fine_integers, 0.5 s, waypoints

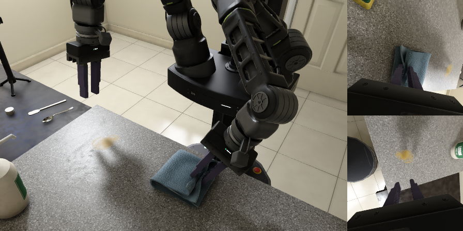R 529 -222 1029, 21 0 -98, 98 0 21, 30. L 557 164 946, 18 -43 -89, 1 -90 44, 18. Camera 976 359 1496, -65 -43 -62, -55 83 1
52947,-22177,102932,21112,21140,2277,3009,55725,16380,94564,26812,738,2399,1768

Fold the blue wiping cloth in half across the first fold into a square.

52927,-22213,102943,21141,21172,2170,3009,55560,16989,95564,26831,757,2397,5004
